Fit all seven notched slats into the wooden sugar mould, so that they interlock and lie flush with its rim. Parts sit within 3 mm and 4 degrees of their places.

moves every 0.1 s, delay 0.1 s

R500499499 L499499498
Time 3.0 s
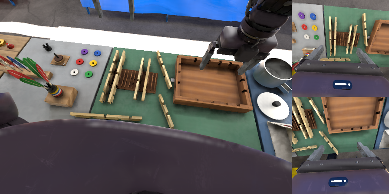C566 R560584311500600500599500484110e606498252 L471577365500600500599500484110e429504303

B499502505
B497507517
L498500499 B494513533
B491519548
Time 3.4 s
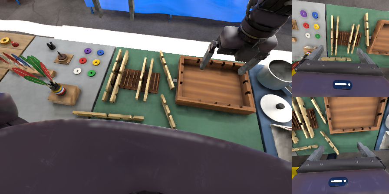C566 R559584311499600500599501484110e603497252 L471577365499600500599501484110e427504303

R493498498 B489523559
B488525565
B488526566
B488524563
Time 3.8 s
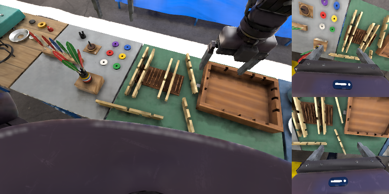C566 R560583311500600500599500485110e606497252 L471577365500600500599500485110e430504303

B489521555
B492517544
B495512530
B498505514
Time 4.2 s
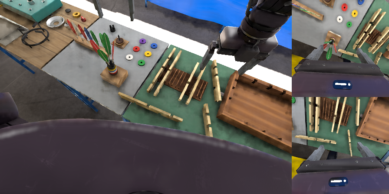C566 R560583311500600500599500484110e607498253 L472577365501600500599500484110e431504304

hold
hold
hold
R498499498
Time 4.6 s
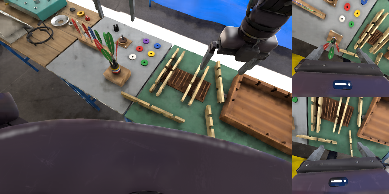C566 R559584311500600500599500484110e605498252 L471577365500600500599500484110e428504303

hold
hold
hold
hold
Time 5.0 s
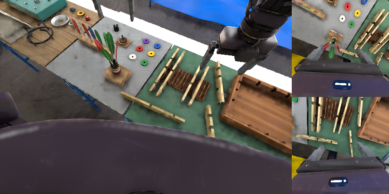C566 R560584311500600500599500484110e606498252 L471577365500600500599500484110e429504303

hold
hold
R499495498e499496503 L499495498e503497502
R499488498e499489503 L499488498e503490502
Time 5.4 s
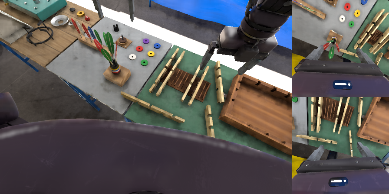C566 R560584311500600500599500484110e605498252 L471577365500600500599500484110e429504303

R499483499e498483503 L499483499e503484502
R500483499e498483503 L499483498e504484502
R500488499e498488503 L500488498e504489502
L500495499
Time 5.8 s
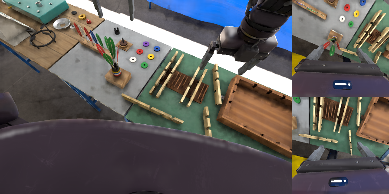C566 R560584311500600500599500484110e606498252 L471577365500600500599500484110e429504303

hold
hold
hold
R499498498
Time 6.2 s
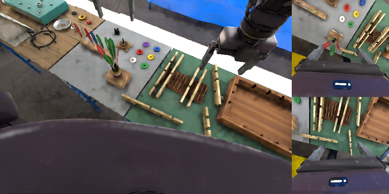C566 R560584311500600500599500484110e605497252 L471577365500600500599500484110e429504303

hold
R502499499
R507500499501501499500
R512500500502503499500
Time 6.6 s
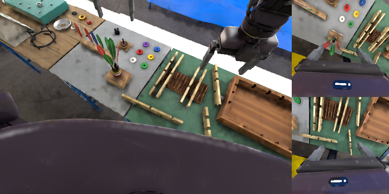C566 R561584311501600500599500484110e606498251 L471577365500600500599500484110e429504303

R517500499502504498500e503499493
R523501498502505498500e503498490
R528501498503506498500e505500487
R532501496503507497500e506502485
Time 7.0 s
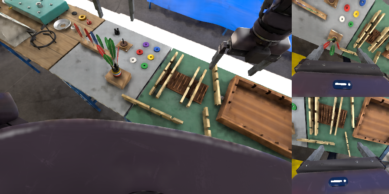C566 R571584311503600504597498476110e609498246 L471577365500600500599500484110e429504303

R535502494503508497500e507503484
R537504492503508497500e508504482
R539506490503509497500e509505480
R539508486503509497500e510508478
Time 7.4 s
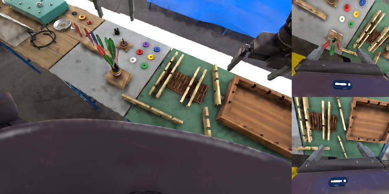C566 R588586309508599508593496464110e613500236 L471577365500600500599500484110e429504303

R537511483503509498500e511510478
R535514480502509498500e511512478
R532517478501508499500e510515479
R527521477501507500500e510518479
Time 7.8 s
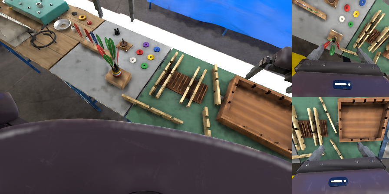C566 R604593301510599510587496452110e619507225 L471577366500600500599500484110e429504304

R521524476501506500500e510520481
R515527476500505501500e511523483
R508530476499504502500e511526486
R501532477498502502500e510526490
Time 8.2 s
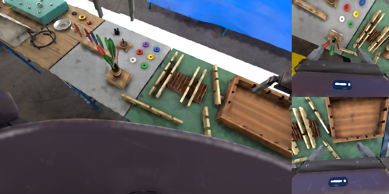C566 R611606291508599509583498445110e623518215 L471577366500600500599500484110e429504304

R495533479498500502500e510528493
R489533481498498503500e510532495
R483533484498496503500e509531500
R479531486498495503500e508531503
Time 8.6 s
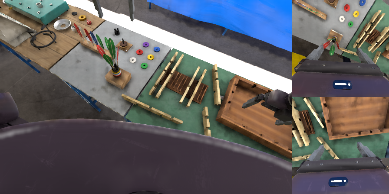C566 R607621283504600506585500447110e627530212 L471577366500600500599500484110e429504304

R476528487498493503500e507533505
R474526489498492502500e507532508
R472523491498491502500e506529512
R473520493498490502500e505524513
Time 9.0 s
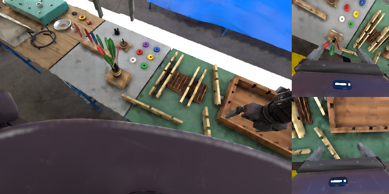C566 R596633279499600503591502458110e630542215 L471577366500600500599500484110e429504304

R474518493499490501500e503521515
R475515493499490500500
R477512493499490500500
R480510494499490500500e501514514 Le503501502
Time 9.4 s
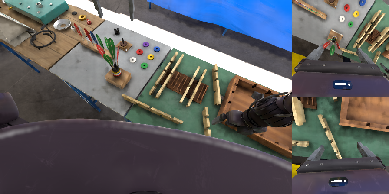C566 R586640276498600501596502473110e631550220 L471577366500600500599500484110e429504304

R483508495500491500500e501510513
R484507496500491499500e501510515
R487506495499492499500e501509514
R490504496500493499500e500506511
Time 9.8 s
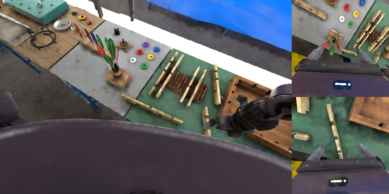C566 R579644274499600500599501486110e631554226 L471577366500600500599500484110e429504304

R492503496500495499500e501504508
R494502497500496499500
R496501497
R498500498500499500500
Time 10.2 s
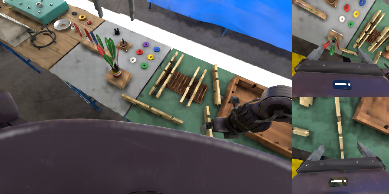C566 R577645273500600500600500492110e631556228 L471577366500600500599500484110e429504304

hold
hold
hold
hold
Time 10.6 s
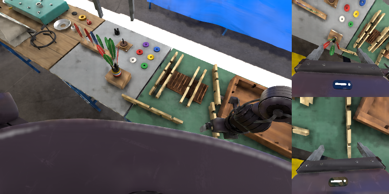C566 R577645273500600500600500493110e631555228 L471577366500600500599500484110e429504304

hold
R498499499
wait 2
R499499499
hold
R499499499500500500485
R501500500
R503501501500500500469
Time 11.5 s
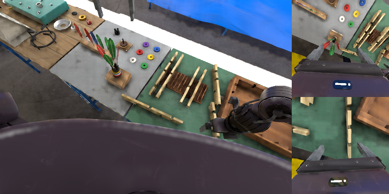C566 R577645273500600500600500493110e631555228 L471577366500600500599500484110e429504304

R505502503
R508504504500500500460
R510506505500500500469
R511508505500500500468
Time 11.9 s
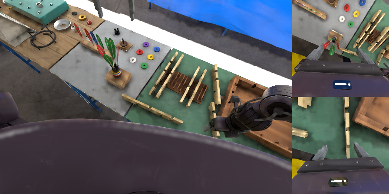C566 R580647275500600500600500493073e631555227 L471577366500600500599500484110e429504304

R510511505
R508513504501500500485
R507514503
R506514502500499499500
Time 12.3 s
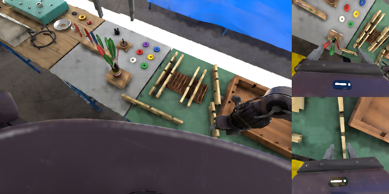C566 R584652277499600500600501493036e631556227 L471577366500600500599500484110e429504304

R505514502
R504515502
R502514501
R500512499
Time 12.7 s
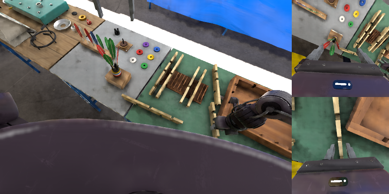C566 R587659279500600500600500494036e631558229 L471577366500600500599500484110e429504304

R500508499
R500504500
R499501499
hold
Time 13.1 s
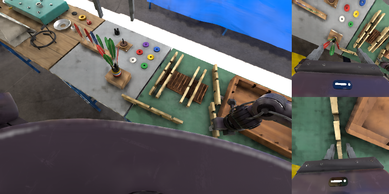C566 R587663279500600500600500494036e630559229 L471577366500600500599500484110e429504304

hold
hold
R499499499500500500464
hold
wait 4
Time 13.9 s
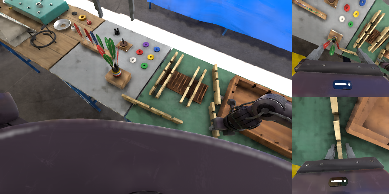C566 R587663279500600500600500494018e630559229 L471577366500600500599500484110e429504304

hold
hold
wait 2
R499495500
R498489500
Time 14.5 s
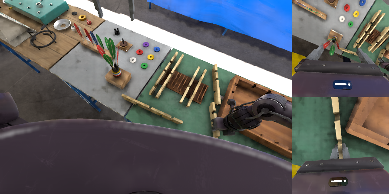C566 R587663279500600500600500494011e630559229 L471577366500600500599500484110e429504304

R497480500
R496472499
R495465499
R497461499
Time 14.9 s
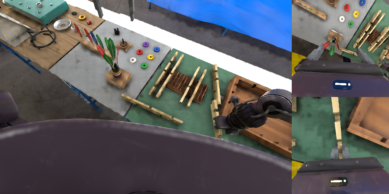C566 R586653279500600500600500494011e631555227 L471577366500600500599500484110e429504304

R512467501500502500500
R528476503500504500500
R537487504500506500500
R540496504500508500500
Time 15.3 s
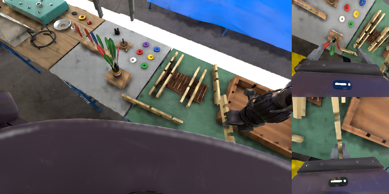C566 R594640280500600500599500489011e631549219 L471577366500600500599500484110e429504304

R541499504500508500500
R541499504500508500500
R540498504500509499500
R539498504500509499500
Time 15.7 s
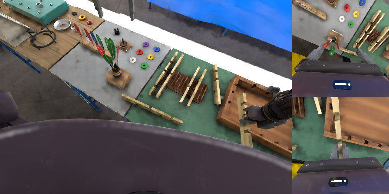C566 R613640282499600500597501477011e630546215 L471577366500600500599500484110e429504304

R539499504500508500500
R540499505500508500500
R542498507500508499500
R542498508500508499500
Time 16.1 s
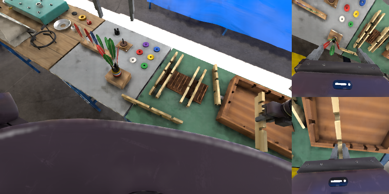C566 R631639285499600500593501464011e630547216 L471577366500600500599500484110e429504304

R543499507501509499500
R543501506501509499500
R541503504500507499500
R539506503500505499500
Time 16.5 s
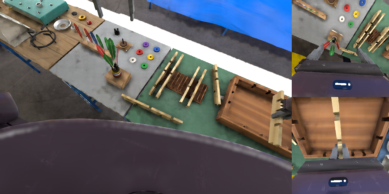C566 R651640289499600500588501452011e631550222 L471577366500600500599500484110e428504304

R533509503
R526511503e501509521
R516510502e500507517
R507507502e500505512
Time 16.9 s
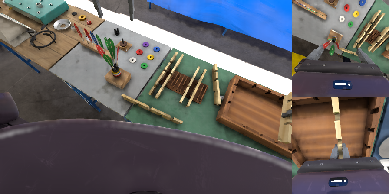C566 R665645290500600500586500450011e630554229 L471577366500600500599500484110e428505304

hold
hold
hold
R499499499
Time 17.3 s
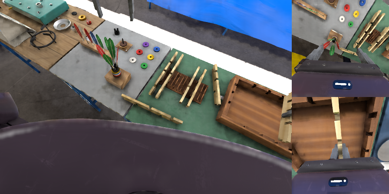C566 R666647291500600500586500450011e631554230 L471577365500600500599500484110e428504303

hold
R497501499
R496503499500501501500
R496504499
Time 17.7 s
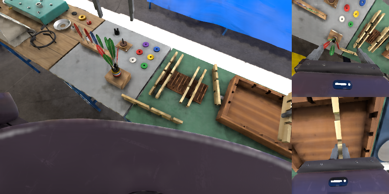C566 R665648291499600500586501449011e630555230 L471577366500600500599500484110e428504303

R497504499500500500500
R498504499
R498504499
R498504499
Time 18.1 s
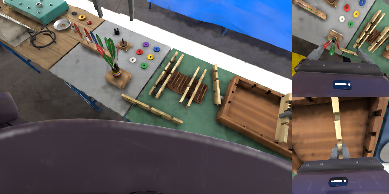C566 R665650291499600500586501449011e630555230 L471577366500600500599500484110e428504303

R498504499
R499504499
R499503499
R498501499
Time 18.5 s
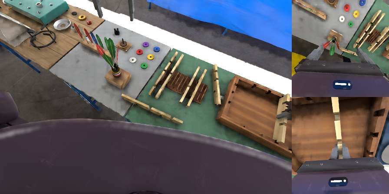C566 R665652291499600500586501449011e630556231 L471577366500600500599500484110e428504303

hold
hold
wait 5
R499499499
R500501499
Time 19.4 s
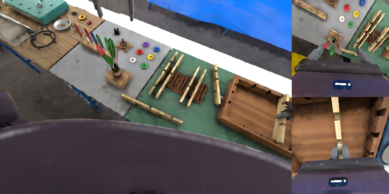C566 R665653291499600500586501449011e630556231 L471577366500600500599500484110e428504303

R500503499
R499503499
R499502499500500499500
R499502499
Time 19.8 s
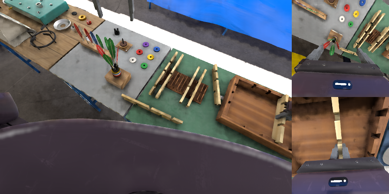C566 R665655291500600500586500449011e630557232 L471577366500600500599500484110e428504303

R498503499
R498503499
R498502499
R498502499
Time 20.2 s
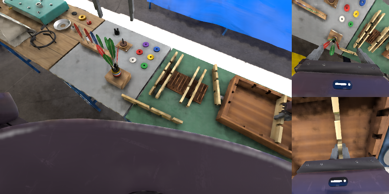C566 R665656291500600500586500449011e630557232 L471577366500600500599500484110e428504304

R498502499
R499502499
R499502500
R498503499
